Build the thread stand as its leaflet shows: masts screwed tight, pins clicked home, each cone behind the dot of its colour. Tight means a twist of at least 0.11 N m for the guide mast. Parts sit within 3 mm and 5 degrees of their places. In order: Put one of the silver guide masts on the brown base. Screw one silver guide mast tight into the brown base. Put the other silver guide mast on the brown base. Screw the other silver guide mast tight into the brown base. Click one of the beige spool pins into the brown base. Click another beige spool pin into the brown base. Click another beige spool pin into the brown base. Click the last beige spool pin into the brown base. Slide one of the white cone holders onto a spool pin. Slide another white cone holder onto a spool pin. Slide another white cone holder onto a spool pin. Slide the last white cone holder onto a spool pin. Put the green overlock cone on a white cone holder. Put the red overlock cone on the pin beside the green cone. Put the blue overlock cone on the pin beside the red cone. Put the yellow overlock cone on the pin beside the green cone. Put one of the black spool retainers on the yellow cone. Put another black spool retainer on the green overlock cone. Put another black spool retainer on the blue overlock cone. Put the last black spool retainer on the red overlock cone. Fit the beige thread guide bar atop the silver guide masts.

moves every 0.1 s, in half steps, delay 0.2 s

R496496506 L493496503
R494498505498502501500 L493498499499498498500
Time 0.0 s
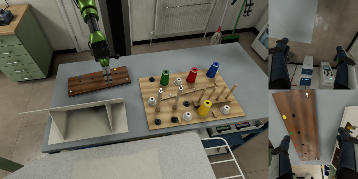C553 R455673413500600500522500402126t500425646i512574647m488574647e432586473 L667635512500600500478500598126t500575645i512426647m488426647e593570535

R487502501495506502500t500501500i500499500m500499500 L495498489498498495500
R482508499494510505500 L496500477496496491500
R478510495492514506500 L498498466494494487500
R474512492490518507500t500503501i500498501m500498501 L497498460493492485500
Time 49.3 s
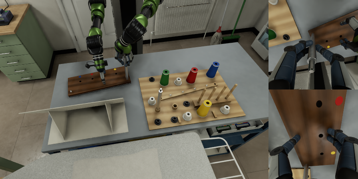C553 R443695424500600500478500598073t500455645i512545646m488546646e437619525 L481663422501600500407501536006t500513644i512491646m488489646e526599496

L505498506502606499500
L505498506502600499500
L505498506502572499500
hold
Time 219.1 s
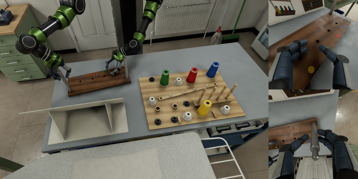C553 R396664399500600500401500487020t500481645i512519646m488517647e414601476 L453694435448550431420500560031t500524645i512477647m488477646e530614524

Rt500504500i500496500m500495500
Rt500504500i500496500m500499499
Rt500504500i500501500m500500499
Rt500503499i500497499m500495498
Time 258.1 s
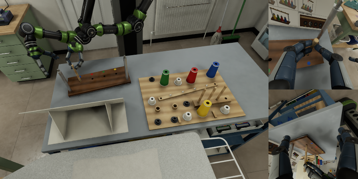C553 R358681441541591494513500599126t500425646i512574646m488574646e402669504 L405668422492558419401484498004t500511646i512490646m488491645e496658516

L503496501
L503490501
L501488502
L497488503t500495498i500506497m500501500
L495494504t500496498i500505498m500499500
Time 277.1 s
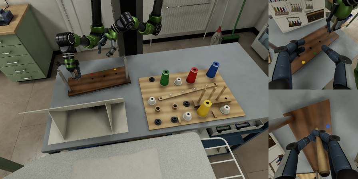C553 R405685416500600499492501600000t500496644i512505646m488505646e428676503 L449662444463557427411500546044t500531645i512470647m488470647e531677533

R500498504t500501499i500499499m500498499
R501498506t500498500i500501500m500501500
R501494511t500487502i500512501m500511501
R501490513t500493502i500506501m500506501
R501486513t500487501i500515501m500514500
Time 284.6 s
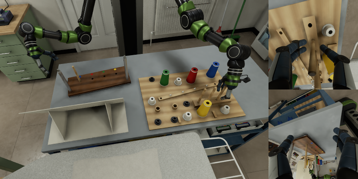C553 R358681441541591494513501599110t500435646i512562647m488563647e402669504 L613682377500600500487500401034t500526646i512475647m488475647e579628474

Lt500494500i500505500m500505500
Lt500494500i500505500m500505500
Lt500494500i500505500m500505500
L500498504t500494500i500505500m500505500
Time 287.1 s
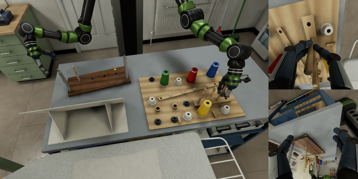C553 R358681441541591494513501599110t500435646i512562647m488563647e402669504 L612678376500600500487500401000t500507646i512490647m488490647e579626473

L498452505m500504499
L495442509500502500500
L488436517500504500500t500495498
L478432528501508502500
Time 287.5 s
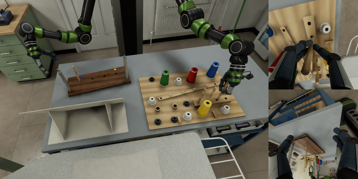C553 R358681441541591494513501599110t500435646i512562647m488563647e402669504 L612672376500600500487500401000t500507646i512490647m488490647e579626472

L460430542501512502500
L446428555501516502500
L434428563500518500500
L427428566500518500500
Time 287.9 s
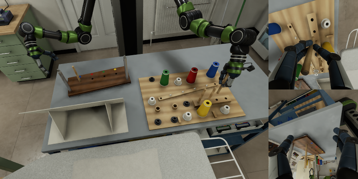C553 R358681441541591494513501599110t500435646i512562647m488563647e402669504 L606660382500600500481500402000t500507646i512490647m488490647e577631475

L421436567503520501500
L415448565503520501500
L406466563503520501500
L397482558501520502500
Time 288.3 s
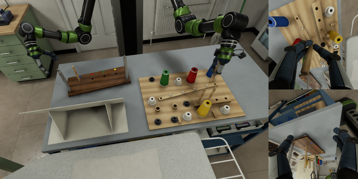C553 R358681441541591494513501599110t500435646i512562647m488563647e402669504 L593649392500600500471500404000t500507646i512490647m488490647e572639478

L391494559503522501500
L388500558503522501500
L386502559503522501500
L383504558501522502500
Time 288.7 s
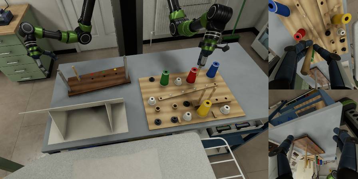C553 R358681441541591494513501599110t500435646i512562647m488563647e402669504 L576647401501600500460500408000t500507646i512490647m488490647e564646481

L383504558501522502500
L384504555501522502500
L386502554501522502500
L388500553501520502500
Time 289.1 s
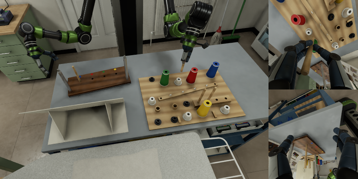C553 R358681441541591494513501599110t500435646i512562647m488563647e402669504 L556648410500600500449500414000t500507646i512490647m488490647e555653486

L386500554501520502500
L386502554503520501500
L387502556500522500500
L390504557500524500500
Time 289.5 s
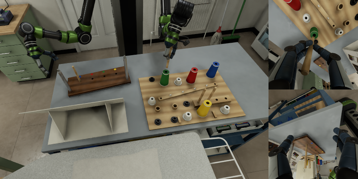C553 R358681441541591494513501599110t500435646i512562647m488563647e402669504 L537648418500600500439500421000t500507646i512490647m488490647e546657489

L392508558501526502500
L391514559501528502500
L391518561501528502500
L391522565501528502500
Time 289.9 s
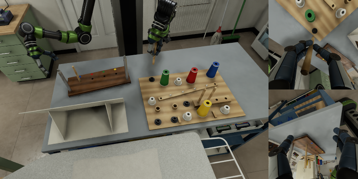C553 R358681441541591494513501599110t500435646i512562647m488563647e402669504 L516650428500600500427500432000t500507646i512490647m488490647e538660494

L392522567501528502500
L392524567501530502500
L393524560500528500500
L391526550500526500500
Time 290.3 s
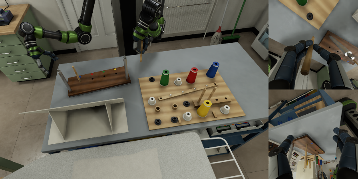C553 R358681441541591494513501599110t500435646i512562647m488563647e402669504 L498654439500600500416500445000t500507646i512490647m488490647e530664500

L388526529500522500500
L386528506501518502500
L384528487501516502500
L384530478501514502500
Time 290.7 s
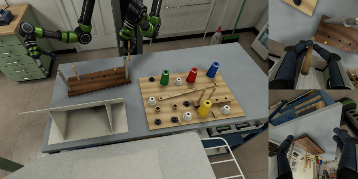C553 R358681441541591494513501599110t500435646i512562647m488563647e402669504 L479659443501600501410501456000t500507646i512490647m488490647e523664504

L384528476499514503500
L384528476498512501500
L384528472
L385530469498506501500
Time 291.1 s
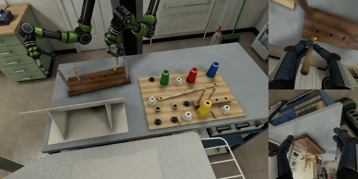C553 R358681441541591494513501599110t500435646i512562647m488563647e402669504 L462663439501600501407501462000t500507646i512490647m488490647e514660502

L389530463
L396532460
L406530462
L415526468
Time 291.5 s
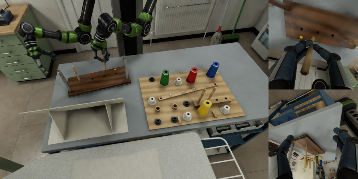C553 R358681441541591494513501599110t500435646i512562647m488563647e402669504 L440669432501600501406502465000t500507646i512490647m488490647e505653499

L426522472
L436518474
L448514478
L459510482
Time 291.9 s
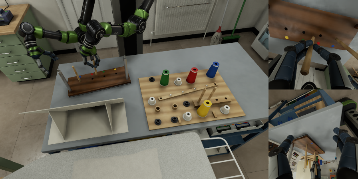C553 R358681441541591494513501599110t500435646i512562647m488563647e402669504 L428674427501600501406501465000t500506646i512490647m488490647e498646495

L473510488
L487512495
L497512499
hold
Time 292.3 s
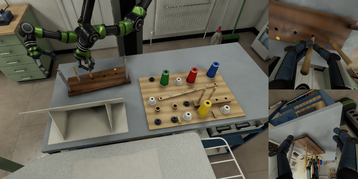C553 R358681441541591494513501599110t500435646i512562647m488563647e402669504 L423676424501600501406501465000t500506646i512490647m488490647e495641493

hold
L503500503
hold
hold
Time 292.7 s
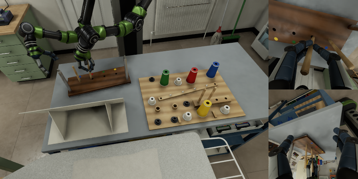C553 R358681441541591494513501599110t500435646i512562647m488563647e402669504 L423676424500600501406501465000t500506646i512490647m488490647e495642494

hold
L501500502501500497500
L499502503503500492500
L498504501506500489500
L498504501506500489500
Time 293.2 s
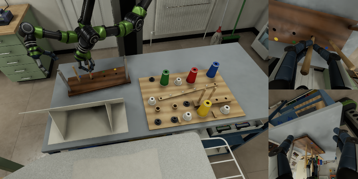C553 R358681441541591494513501599110t500435646i512562647m488563647e402669504 L423677424502600501406502465000t500506646i512490647m488490647e495641493

hold
L501502502
L502502504
L502506504
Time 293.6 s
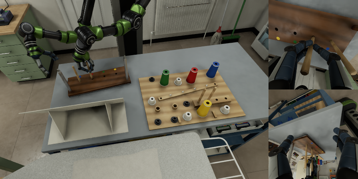C553 R358681441541591494513501599110t500435646i512562647m488563647e402669504 L423678424507600504407508465000t500506646i512490647m488490647e492637492

L502508504
L502508504
L502508504
hold
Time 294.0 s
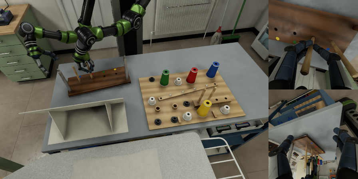C553 R358681441541591494513501599110t500435646i512562647m488563647e402669504 L423679424507600504407508465000t500506646i512490647m488490647e493638492

L502504504
hold
hold
hold
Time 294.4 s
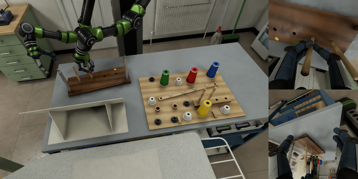C553 R358681441541591494513501599110t500435646i512562647m488563647e402669504 L423680424507600504407508465000t500506646i512491647m488490647e493638492

L503510501
L502520499
L502530499
L500532500
L501534502
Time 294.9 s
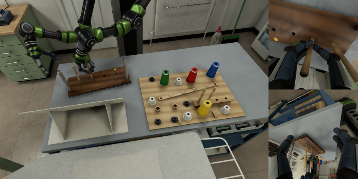C553 R358681441541591494513501599110t500435646i512562647m488563647e402669504 L422682424507600504407508465000t500505645i512492646m488490647e493638492

L503534503i500502500
L503532503
L505528502t500498499
L505526502t500497499
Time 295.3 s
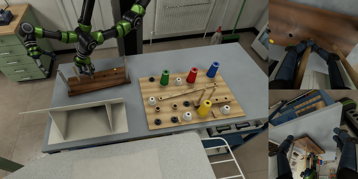C553 R358681441541591494513501599110t500435646i512562647m488563647e402669504 L422687424507600504407508465000t500504644i512494645m488494645e493638492

L505526502
L503524503
L506524504
hold
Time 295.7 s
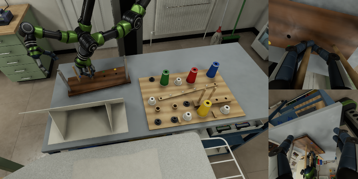C553 R358681441541591494513501599110t500435646i512562647m488563647e402669504 L422689424506600504407507465000t500504645i512495645m488494645e493638492

hold
hold
L506514504
hold
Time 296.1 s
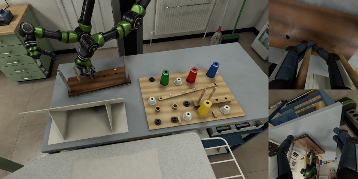C553 R358681441541591494513501599110t500435646i512562647m488563647e402669504 L422690424506600503407507465000t500504645i512495645m488494645e493639492

hold
hold
hold
L506510504
L506514504
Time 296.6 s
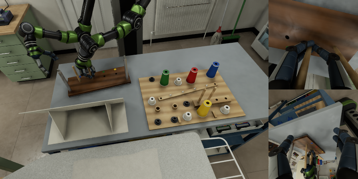C553 R358681441541591494513501599110t500435646i512562647m488563647e402669504 L422691424506600503407507465000t500504645i512495645m488494645e493639492

L506516504
L506518504
hold
L506516504501500497500
hold
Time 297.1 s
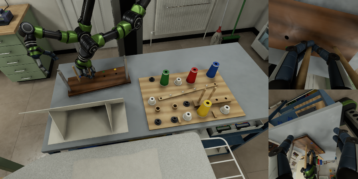C553 R358681441541591494513501599110t500435646i512562647m488563647e402669504 L422692424506600503407507465000t500504645i512495645m488494645e493639492

hold
hold
L507508506
L507502506
L506494504
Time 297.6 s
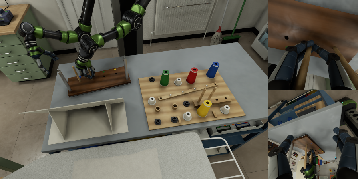C553 R358681441541591494513501599110t500435646i512562647m488563647e402669504 L422692424507600504407508465000t500504645i512495645m488494645e493638492

L506488504
L506480504
L506474504
L505468502
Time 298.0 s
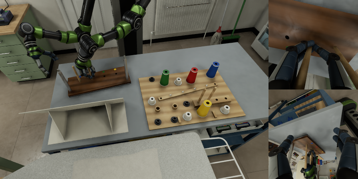C553 R358681441541591494513500599110t500435646i512562647m488563647e402669504 L422691424507600504407508465000t500505645i512495646m488495645e493639493

L503468503
L503470501
L503472501
L503478501i500502499m500502499
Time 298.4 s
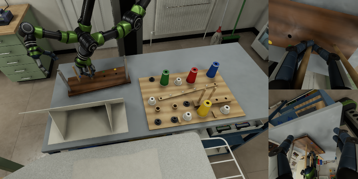C553 R358681441541591494513501599110t500435646i512562647m488563647e402669504 L423687424507600504407508465000t500504645i512493646m488493646e493639492

L503482503
L502484504
hold
hold
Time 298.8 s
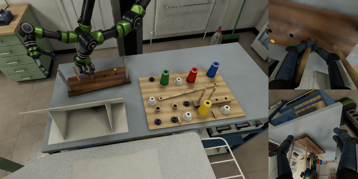C553 R358681441541591494513501599110t500435646i512562647m488563647e402669504 L423685424507600504407508465000t500504645i512494646m488493646e493638492

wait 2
L501494502497500503500
L499494503495500509500
L498494501494500511500
L496492502494500511500
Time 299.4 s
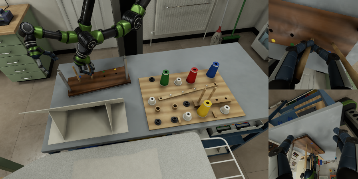C553 R358681441541591494513501599110t500435646i512562647m488563647e402669504 L422684424506600503407507465000t500503645i512494646m488493646e493639493

L499490503497500508500
L499486503
L499484503
L501484502
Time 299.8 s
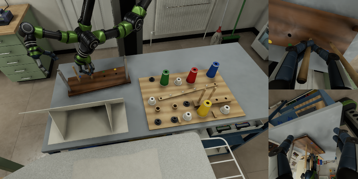C553 R358681441541591494513501599110t500435646i512562647m488563647e402669504 L422684424501600501406501465000t500503644i512494646m488493646e495642494

L501486502
L502494504
hold
L502498504
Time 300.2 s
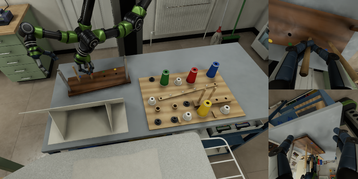C553 R358681441541591494513501599110t500435646i512562647m488563647e402669504 L421682423500600501406500465000t500502644i512494646m488493646e495641493

L502494504
hold
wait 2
L505498502t500500499m500501500
L508498503t500503500i500499500m500499500
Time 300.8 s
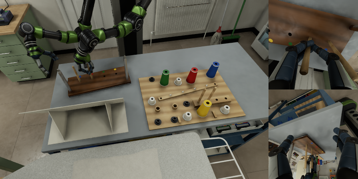C553 R358681441541591494513501599110t500435646i512562647m488563647e402669504 L421681424500600501406501465000t500502644i512494646m488493646e495641493

L511494506t500515501i500490500m500490500
L512488508t500509502i500496501m500496501
L512480508t500514501i500488500m500488500
L512472508t500516500i500480500m500480500
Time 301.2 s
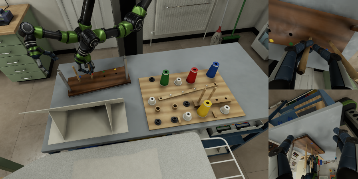C553 R358681441541591494513501599110t500435646i512562647m488563647e402669504 L422681424500600501406500465006t500512645i512489646m488489646e495642494

L510452508t500514500i500478499m500478499
L505434511i500480499m500481499
L501420517i500495500m500495500
L498420525i500503501m500503501
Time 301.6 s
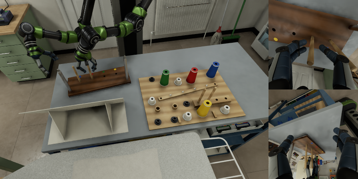C553 R358681441541591494513501599110t500435646i512562647m488563647e402669504 L424673425500600500406500465043t500527645i512467646m488467645e495642494

L499440522i500506501m500506501
hold
Li500503500
hold
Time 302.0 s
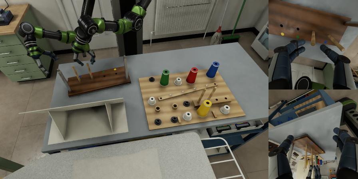C553 R358681441541591494513501599110t500435646i512562647m488563647e402669504 L423664428500600501406500465039t500528645i512472647m488472646e494640494

hold
hold
L504488509
L508478514
L517466519
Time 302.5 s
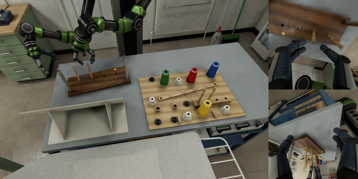C553 R358681441541591494513501599110t500435646i512562647m488563647e402669504 L424664428500600501406501465038t500528645i512473647m488473646e494640493

L528464522500498500500
L543466522
L557474524500496500500
L574484523500496500500
